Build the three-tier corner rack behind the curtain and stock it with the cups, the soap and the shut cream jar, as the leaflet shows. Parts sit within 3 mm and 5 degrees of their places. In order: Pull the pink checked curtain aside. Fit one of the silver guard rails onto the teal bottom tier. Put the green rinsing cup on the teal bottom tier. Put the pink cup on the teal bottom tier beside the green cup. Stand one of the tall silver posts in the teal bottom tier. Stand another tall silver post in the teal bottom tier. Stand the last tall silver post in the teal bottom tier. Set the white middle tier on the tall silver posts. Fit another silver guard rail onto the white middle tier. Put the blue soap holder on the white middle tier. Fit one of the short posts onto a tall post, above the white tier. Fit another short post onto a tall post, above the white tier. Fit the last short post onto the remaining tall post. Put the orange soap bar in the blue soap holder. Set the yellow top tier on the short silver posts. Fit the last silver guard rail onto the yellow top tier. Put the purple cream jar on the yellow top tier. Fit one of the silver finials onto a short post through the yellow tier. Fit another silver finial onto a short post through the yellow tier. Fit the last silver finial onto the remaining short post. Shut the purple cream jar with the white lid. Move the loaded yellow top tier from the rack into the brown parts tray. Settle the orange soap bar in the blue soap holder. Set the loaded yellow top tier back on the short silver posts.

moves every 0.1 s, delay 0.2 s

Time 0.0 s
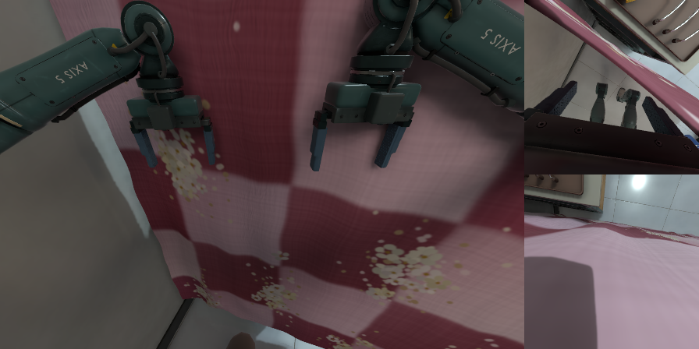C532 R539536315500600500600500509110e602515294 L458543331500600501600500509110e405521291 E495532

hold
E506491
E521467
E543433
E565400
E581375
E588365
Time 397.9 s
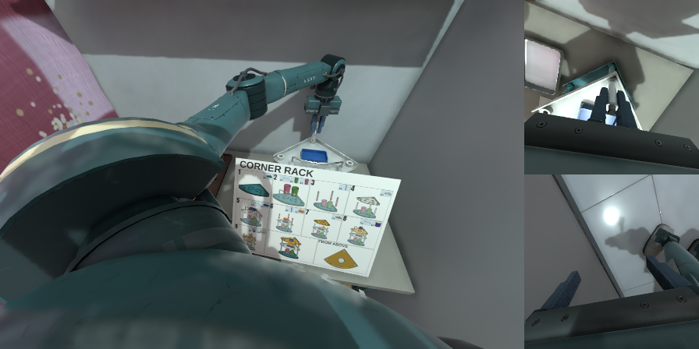C545 R559735156503600498406503535110e546606155 L552591397500600501600500496014e493539351 E552546

L500504500
L500505500
L501505499
L501506499
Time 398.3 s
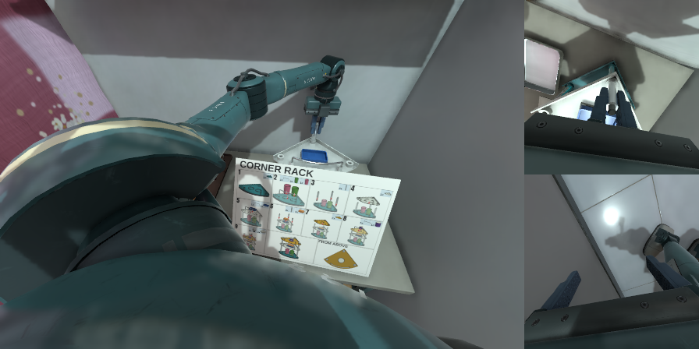C545 R559735156503600498406503535110e546606155 L552591397500600501600500496014e493539351 E552546

L500507499
L500508500
L500509500
L500510500
L500511500
L500512499
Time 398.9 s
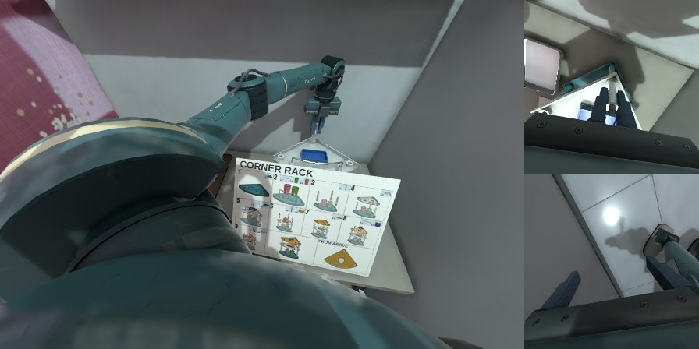C545 R559735156503600498406503535110e547606156 L552591397500600501600500496014e493539351 E552546

L500513499
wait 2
L500508499
L500504499
L500503499
hold
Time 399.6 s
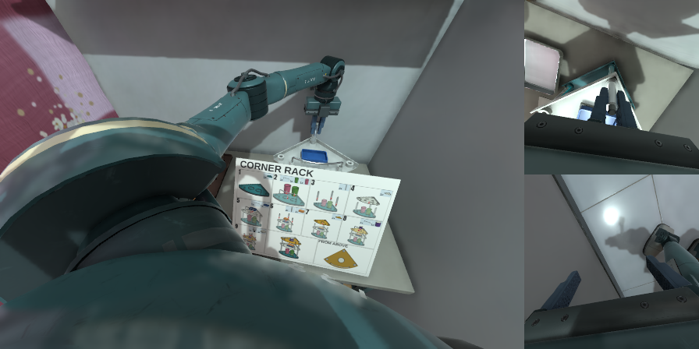C545 R559735156503600498406503535110e547606156 L552591397500600501600500496014e493539351 E552546

hold
L500500500500500500500
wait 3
L500500500500500500521
hold
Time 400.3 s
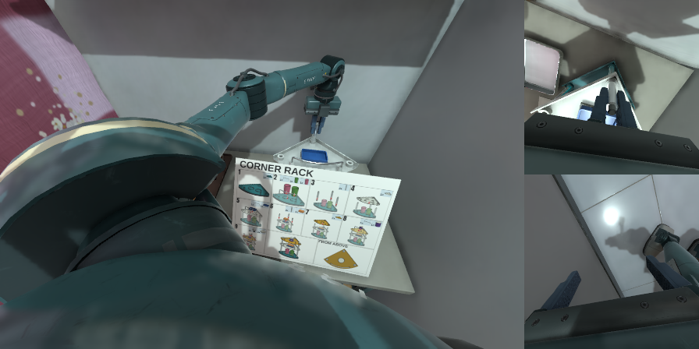C545 R559735156503600498406503535110e546606155 L552591397500600501600500496014e493539351 E552546

hold
hold
hold
hold
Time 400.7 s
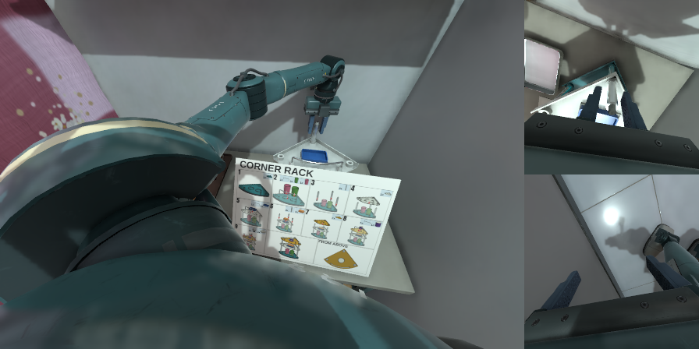C545 R559735156503600498406503535110e546606155 L552591397500600501600500496035e493539351 E552546

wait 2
L500491499
L499481499500499501500
L495469499
L489465499500499501500
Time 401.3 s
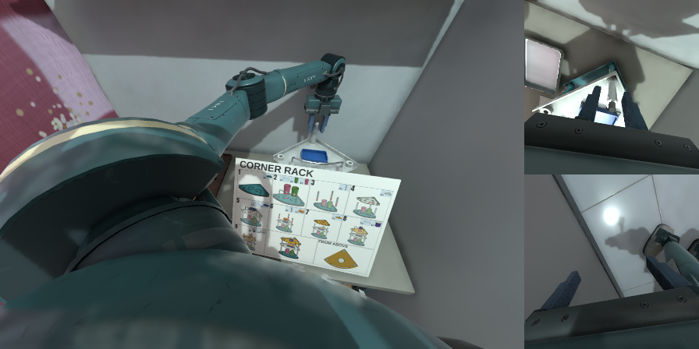C545 R559735156503600498406503535110e546606155 L552589397500600501600500496035e492538351 E552546

L476473499500495500500
L463487498500491500500
L454497498499490500500
L451501497499490500500
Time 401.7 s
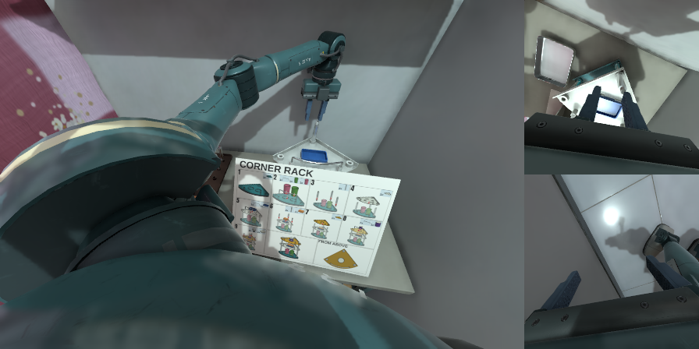C545 R559735156503600498406503535110e546606156 L544577396499600501600501502035e487533353 E552546

L450503497500489500500
L449503497500489500500
L449504498499489500500
L450505498499490500500
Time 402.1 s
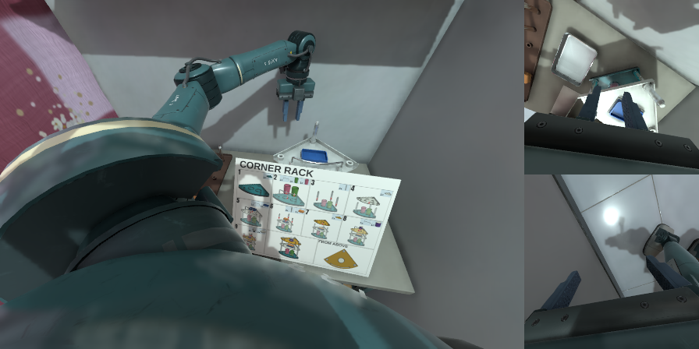C545 R559735156503600498406503535110e546606155 L524577395499600502598500517035e465535355 E552546

L453511499500491500500
L456518500500491501500
L457524501499492501500
L457527501499492500500
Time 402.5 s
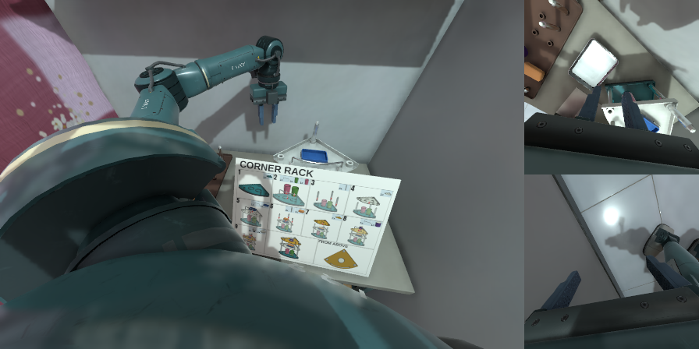C545 R559735156503600498406503535110e546606155 L503580395500600501595500531035e446536351 E552546

L456530501500492500500
L456531501500492500500
L457531502500493500500
L457530502500493500500
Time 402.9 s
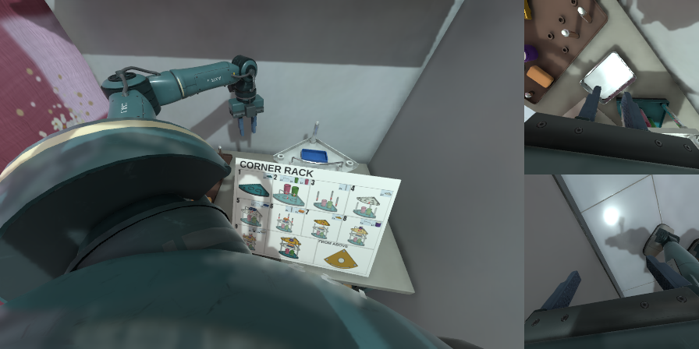C545 R559735156503600498406503535110e546606155 L485592395499600501591501542035e432537345 E552546

L457529502500492500500
L457529503500492500500
L457529503500493500500
L459530502500493500500
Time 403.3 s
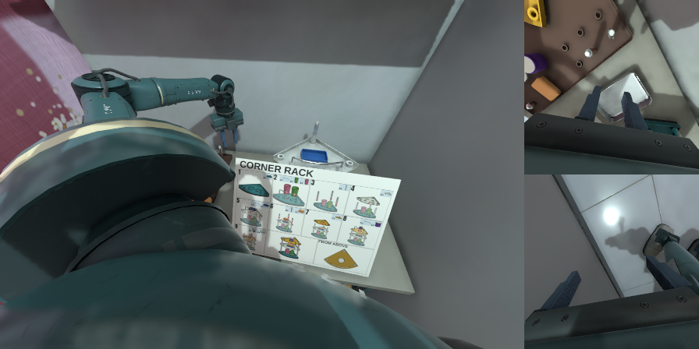C545 R559735156503600498406503535110e546606155 L467605396499600500585501552035e422535339 E552546

L468534502500494500500
L479538502500496500500
L491535501
L497527501
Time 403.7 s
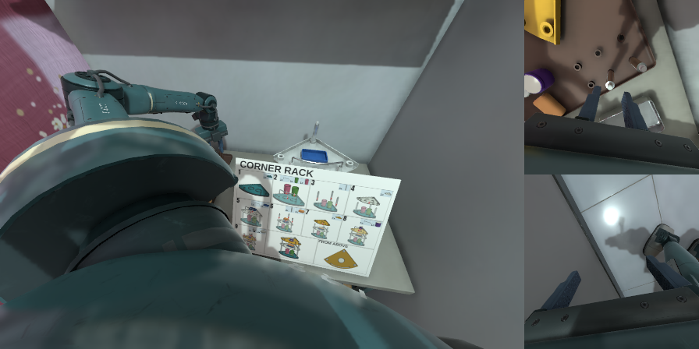C545 R559735156503600498406503535110e546606155 L452619397499600500580501560035e419534337 E552546

L500515500
hold
hold
hold
